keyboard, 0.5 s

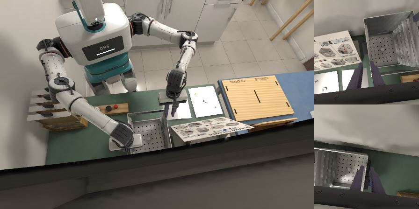R -78 778 80, 1 100 -9, -99 0 -15, 21. L 124 759 262, 4 96 -26, -99 0 -15, 25. Base. Camera 1056, 7 92 39, 100 -8 0

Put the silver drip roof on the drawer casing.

R> a23 r33 w35 k1 q8 l1 z15 L> d41 f20 w79 i1 z4
